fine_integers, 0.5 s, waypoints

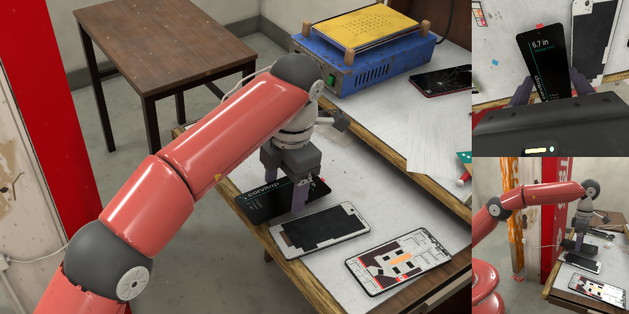R 646 167 35, -1 0 -100, -5 -100 0, 72. Camera 264 -279 649, 39 62 -68, 84 -54 0
64584,16659,3533,31371,-716,-174,7159

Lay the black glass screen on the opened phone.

65173,13399,3586,31299,-1444,-88,6892
